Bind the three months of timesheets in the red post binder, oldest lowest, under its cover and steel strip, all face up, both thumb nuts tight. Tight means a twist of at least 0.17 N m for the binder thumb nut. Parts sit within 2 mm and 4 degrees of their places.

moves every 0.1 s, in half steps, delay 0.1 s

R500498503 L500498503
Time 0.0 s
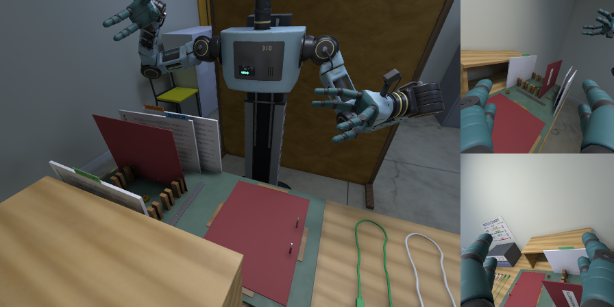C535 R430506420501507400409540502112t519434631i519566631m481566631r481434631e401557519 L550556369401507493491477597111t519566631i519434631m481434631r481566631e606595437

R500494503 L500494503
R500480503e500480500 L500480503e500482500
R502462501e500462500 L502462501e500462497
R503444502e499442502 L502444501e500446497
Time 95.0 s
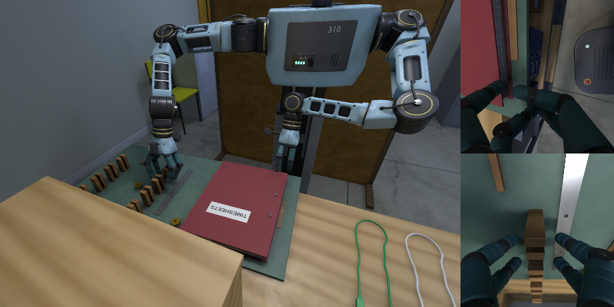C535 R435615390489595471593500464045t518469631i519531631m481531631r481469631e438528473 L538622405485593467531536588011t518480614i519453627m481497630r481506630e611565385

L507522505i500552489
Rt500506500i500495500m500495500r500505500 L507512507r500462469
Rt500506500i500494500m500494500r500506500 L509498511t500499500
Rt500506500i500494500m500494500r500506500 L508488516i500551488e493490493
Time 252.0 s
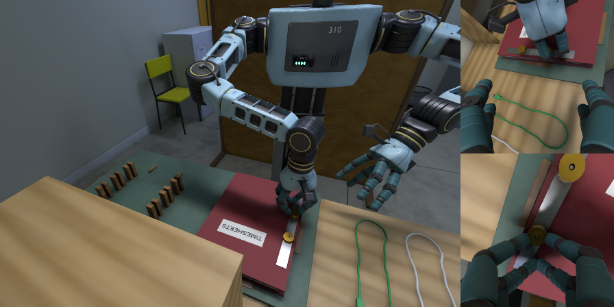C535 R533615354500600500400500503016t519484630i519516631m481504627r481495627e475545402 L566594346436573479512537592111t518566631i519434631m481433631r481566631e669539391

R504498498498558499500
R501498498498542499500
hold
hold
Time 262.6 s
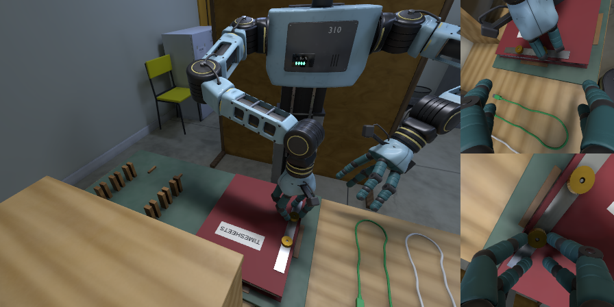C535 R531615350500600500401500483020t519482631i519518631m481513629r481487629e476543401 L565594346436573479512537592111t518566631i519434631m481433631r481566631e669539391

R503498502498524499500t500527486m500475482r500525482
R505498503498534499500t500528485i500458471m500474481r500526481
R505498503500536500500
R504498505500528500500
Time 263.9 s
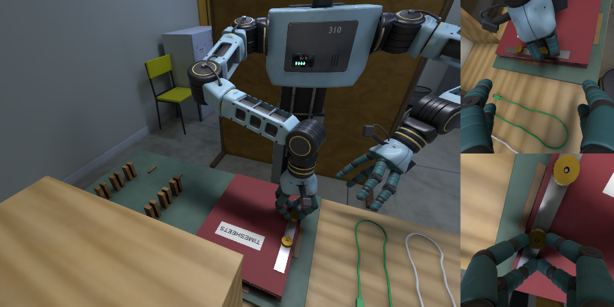C535 R532615350500600500400500508017t518483630i519517631m481505626r481495626e477544401 L565594346436573479512537592111t518566631i519434631m481433631r481566631e669539391

R504498501498532499500
R502498501
hold
hold
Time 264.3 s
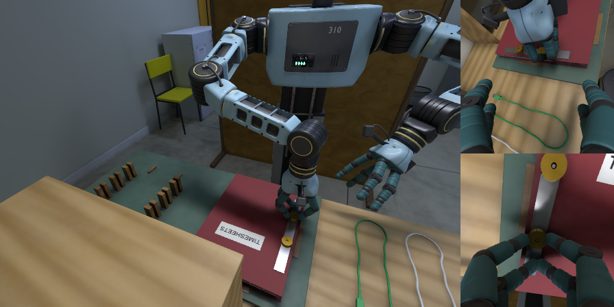C535 R533615350500600500403500524017t518484630i519517631m481505626r481495626e477544401 L565594346436573479512537592111t518566631i519434631m481433631r481566631e669539391

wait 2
R499498502500502500500t500515494i500476489m500485492r500515492
Rt500501500i500501500m500501500r500500499
Rt500498500i500502500m500502500r500498500
Rt500496500i500504500m500504500r500496500
Rt501490500i500509500m500513502r500486502
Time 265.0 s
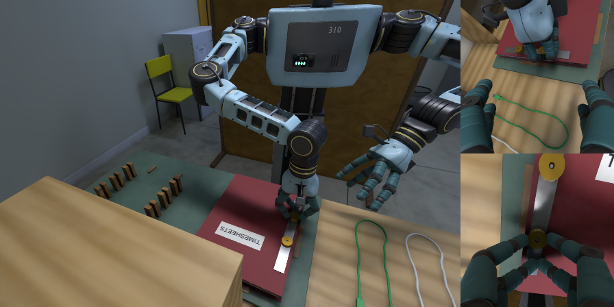C535 R533615350500600500403500526021t518482630i519519631m481507627r481493627e478544401 L566594346436573479512537592111t518566631i519434631m481433631r481566631e669539391

Rt501488500i500510499m500516503r500484503
Rt501494501i500507500m500515504r500484504
Ri500503500m500511503
Rr500493501
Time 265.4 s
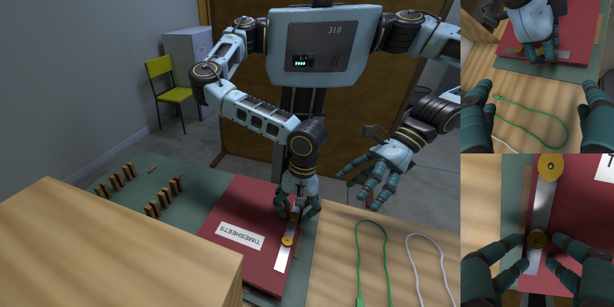C535 R533615350500600500403500526041t519471630i519528631m481521630r481479629e477544401 L565594346436573479512537592111t518566631i519434631m481433631r481566631e669539391

Rm500504500
Rr500498500
hold
R499496502m500501500
R499494502
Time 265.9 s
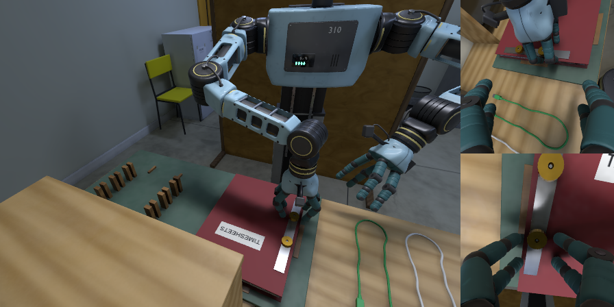C535 R533615350500600500403500526040t519472631i519529631m481527631r481473631e477544401 L565594346436573479512537592111t518566631i519434631m481433631r481566631e669539391

R499482504
R497468508
R493448520494500498500
R489428539488500496500
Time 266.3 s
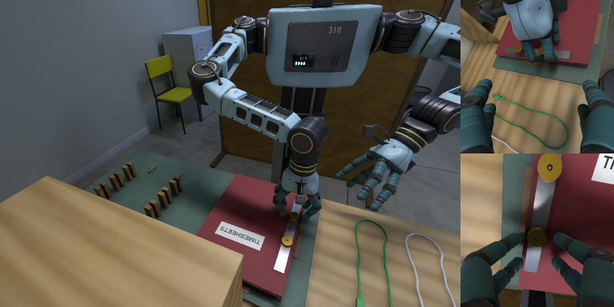C535 R532613350500600499403500526040t519472631i519529631m481528631r481472631e477544401 L565594346436573479512537592111t518566631i519434631m481433631r481566631e669539391

R482412563479502495500t500488500i500511500m500512500r500488500
R474402587473502493500t500485500i500514500m500515500r500484500
R470402604467502491500i500513500r500486500
R468404610465502490500
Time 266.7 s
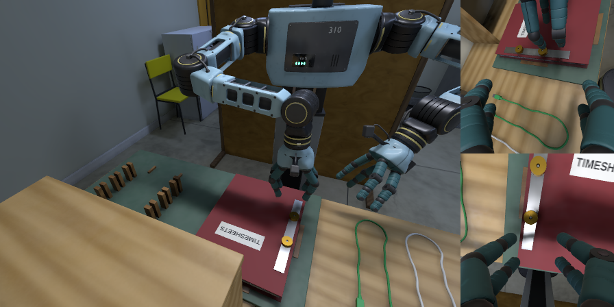C535 R530600357502599489404505527056t519463631i519536631m481536631r481465631e466538406 L565594346435573479512537592111t518566631i519434631m481433631r481566631e669539391

R472418601467504491500
R479438581473502493500
R488460555483502496500
R493478530491500499500
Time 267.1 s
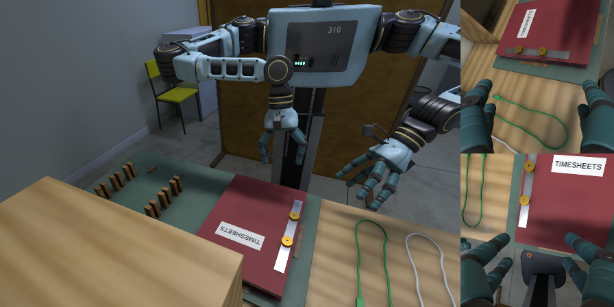C535 R526587373507595470405515526069t519457631i519543631m481542631r481457631e452534419 L565594346436573479512537592111t518566631i519434631m481433631r481566631e669539391

hold
hold
hold
hold
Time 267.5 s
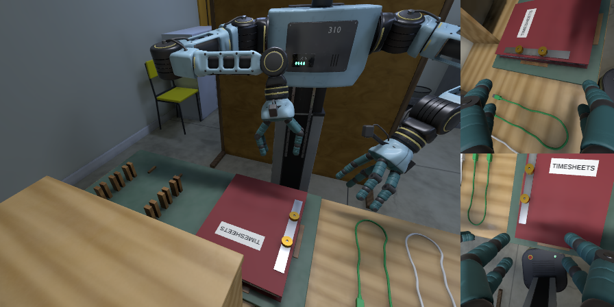C535 R525584376507594466405517525069t519457631i519543631m481542631r481457631e450533422 L565594346436573479512537592111t518566631i519434631m481433631r481566631e669539391

hold
hold
hold
hold
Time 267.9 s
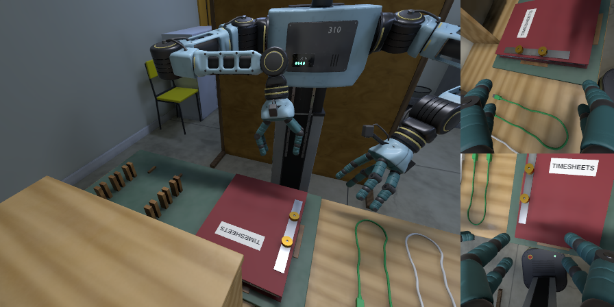C535 R525584376507594466405517525069t519457631i519543631m481542631r481457631e450533422 L565594346436573479512537592111t518566631i519434631m481433631r481566631e669539391

hold
hold
hold
hold
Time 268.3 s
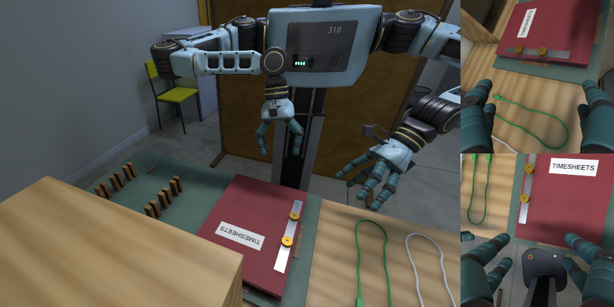C535 R525584376507594466405517525069t519457631i519543631m481542631r481457631e450533422 L565594346436573479512537592111t518566631i519434631m481433631r481566631e669539391

done
